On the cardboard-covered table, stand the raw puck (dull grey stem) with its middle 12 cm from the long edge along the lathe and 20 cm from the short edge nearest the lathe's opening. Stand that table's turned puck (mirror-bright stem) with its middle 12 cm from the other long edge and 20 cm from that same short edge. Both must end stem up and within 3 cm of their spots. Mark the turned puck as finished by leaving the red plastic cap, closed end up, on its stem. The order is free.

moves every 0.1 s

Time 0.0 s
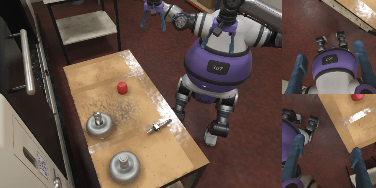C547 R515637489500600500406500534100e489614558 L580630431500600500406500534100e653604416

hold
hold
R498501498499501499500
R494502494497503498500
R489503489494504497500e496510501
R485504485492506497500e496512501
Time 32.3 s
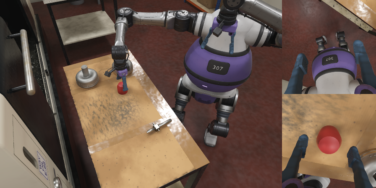C547 R473708458500600500458500591087e477647538 L580629431500600500406500534100e653604415

R501520500
R500519500
R500515500
R500510500
R500505500
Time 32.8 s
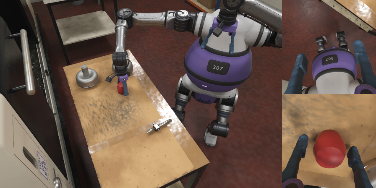C547 R473717458500600500458500591087e476648537 L580629431500600500406500534100e653604415

hold
hold
R500500500500500500467
hold
hold
hold
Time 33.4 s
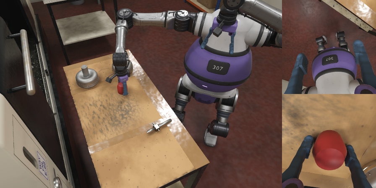C547 R473717458500600500458500591060e476649537 L580629431500600500406500534100e653604415

hold
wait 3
R500496501
R499491501
R499483501
R500476502
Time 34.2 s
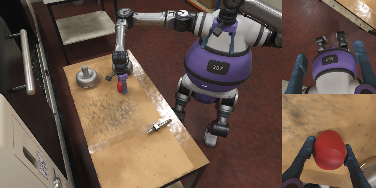C547 R473713458500600500458500591059e477648538 L580630431500600500406500534100e653604415

R500470504
R500466506
R500464507
R499463509
R500464513
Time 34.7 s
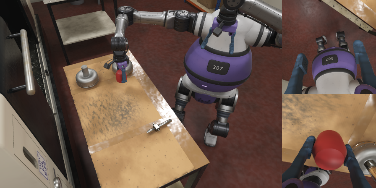C547 R473694462500600500458500591059e477646542 L580630431500600500406500534100e653604415

R501467517
R500471524
R499475530
R498482536
R498489539e512506532 Le500501500
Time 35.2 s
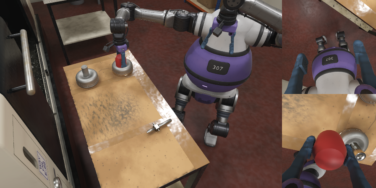C547 R472679476499600500458500591059e481644553 L580630431500600500406500534100e653604415

R497495539
R496500539
R496505539
R497508537
R497510532e519498528
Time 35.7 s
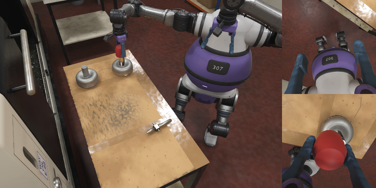C547 R471680498500600500458500591059e490648572 L580629431500600500406500534100e653604415

R498510526e518493524
R499508517e512493516
R500505509e509494508
R500503503e504496505
R500501501
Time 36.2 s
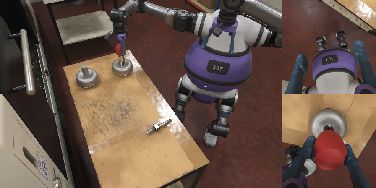C547 R470684506500600500458500591059e496645580 L580630431500600500406500534100e653604415

hold
hold
R500501500
R500503499
R500505499
R500506499
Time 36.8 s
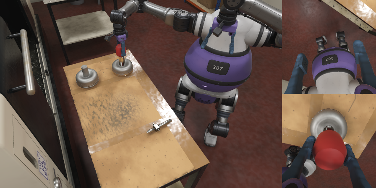C547 R470685506500600500458500591059e496645580 L580629431500600500406500534100e653604415

R500506499
R500505499
R500505499
R501505500
R501505500
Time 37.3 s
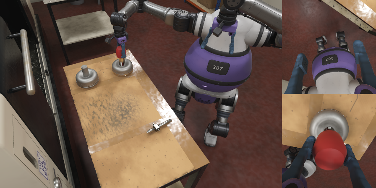C547 R470688505500600500458500591059e496645580 L580629431500600500406500534100e653604415

R501505500
R500506500
R500506501
R500506500
R500505500
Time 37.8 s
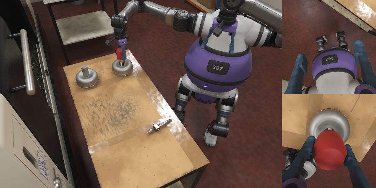C547 R470692505500600500458500591059e497644581 L580629431500600500406500534100e653604415

R500505500
R500506500
R500506500
R500506500
R500506500
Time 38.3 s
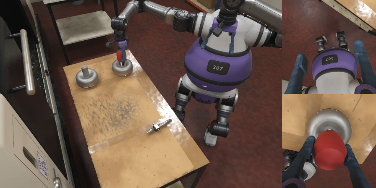C547 R470695505500600500458500591059e497644581 L580629431500600500406500534100e653604415

R500505500
R499505500
R499505499
R499506499
R500506500
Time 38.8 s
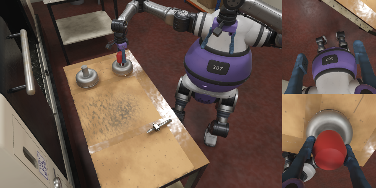C547 R470698505500600500458500591059e497644581 L580630431500600500406500534100e653604415

R501505500e500505501
R501503500e501505502
R501502500e501499501
R501502500e501498502
R500502500
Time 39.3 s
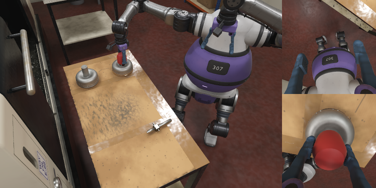C547 R470700505500600500458500591059e497644581 L580630431500600500406500534100e653604415

R500502501
R500502501
R499502500
R499502500
R500502500
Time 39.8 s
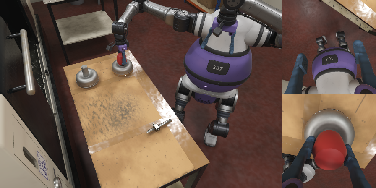C547 R470701505500600500458500591059e497644581 L580629431500600500406500534100e653604415

R501502500
R500502500
R500502500
R500502500
R500502500
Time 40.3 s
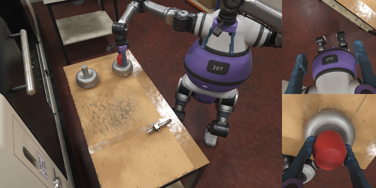C547 R470702505500600500458500591059e497644581 L580629431500600500406500534100e653604415

R500502501
R500502501
R500503501
R500500500
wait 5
R500500500500500500540
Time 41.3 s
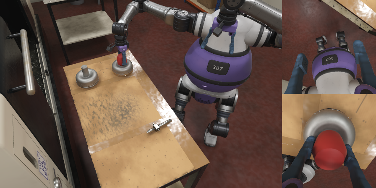C547 R470702505500600500458500591059e497644581 L580629431500600500406500534100e653604415

R500500500500500500540
R500500500500500500540
R500500500500500500536
hold
hold
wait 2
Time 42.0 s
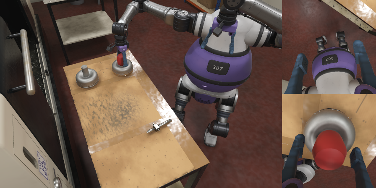C547 R470702505500600500458500591100e497644581 L580629431500600500406500534100e653604415

R500494500
R500487500
R500479499
R499473499
R499470499
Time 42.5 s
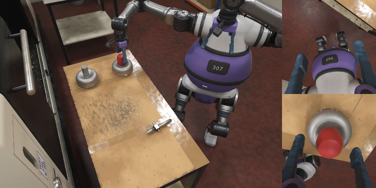C547 R470693505500600500458500591100e497644581 L580629431500600500406500534100e653604415

R499469500
R499468501
R500468501e497494496
R500469501e498488497
R500471501e499486498
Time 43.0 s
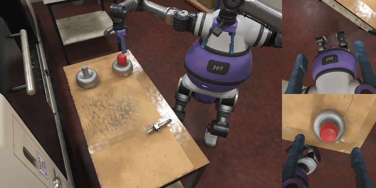C547 R470676506500600500458500591100e496641579 L580629431500600500406500534100e653604415

R501477500e499487497
R501484499e499492498
R501492500
hold
hold
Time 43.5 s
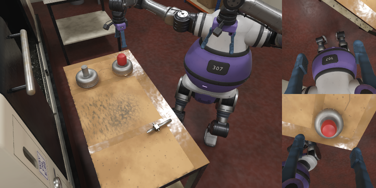C547 R470668506500600500458500591100e495637578 L580629431500600500406500534100e653604415

hold
hold
hold
hold
hold
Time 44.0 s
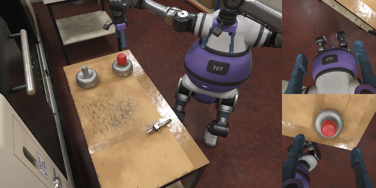C547 R470668506500600500458500591100e495637578 L580629431500600500406500534100e653604415

hold
hold
hold
hold
hold
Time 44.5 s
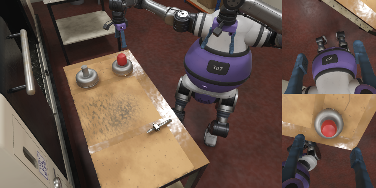C547 R470668506500600500458500591100e495637578 L580629431500600500406500534100e653604415

done
